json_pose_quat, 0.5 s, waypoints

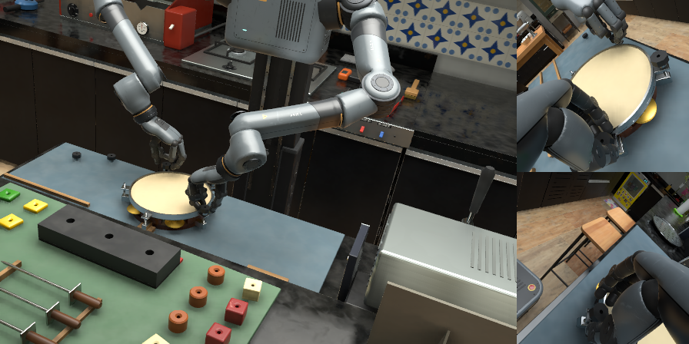R 364 -182 83, 0 0 -100, -13 99 0, 31, tips 17 23 123, 26 70 124, 6 71 125, -13 40 66. L 511 -1 80, 0 1 -100, 19 98 1, 16, tips 18 -29 123, 25 -61 124, 6 -64 124, -13 -41 58. Base. Camera 1590 373 815, -85 -20 -48, -30 94 14
{"right": {"position": [0.364, -0.182, 0.083], "rotation": [0.001, 0.067, -0.998, 0.002], "gripper": 0.031, "thumb": [0.017, 0.023, 0.123], "index": [0.026, 0.070, 0.124], "middle": [0.006, 0.071, 0.125], "ring": [-0.013, 0.040, 0.066]}, "left": {"position": [0.511, -0.001, 0.080], "rotation": [0.001, 0.094, 0.996, 0.005], "gripper": 0.016, "thumb": [0.018, -0.029, 0.123], "index": [0.025, -0.061, 0.124], "middle": [0.006, -0.064, 0.124], "ring": [-0.013, -0.041, 0.058]}, "base": [0.000, 0.000, 0.000]}

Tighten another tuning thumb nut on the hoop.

{"right": {"position": [0.363, -0.184, 0.083], "rotation": [0.006, 0.586, -0.810, -0.001], "gripper": 0.032, "thumb": [0.017, 0.022, 0.124], "index": [0.025, 0.070, 0.124], "middle": [0.006, 0.070, 0.125]}, "left": {"position": [0.512, -0.001, 0.082], "rotation": [-0.003, 0.606, 0.795, 0.004], "gripper": 0.002, "thumb": [0.016, -0.039, 0.120], "index": [0.025, -0.058, 0.123], "middle": [0.006, -0.060, 0.123], "ring": [-0.013, -0.042, 0.057]}}
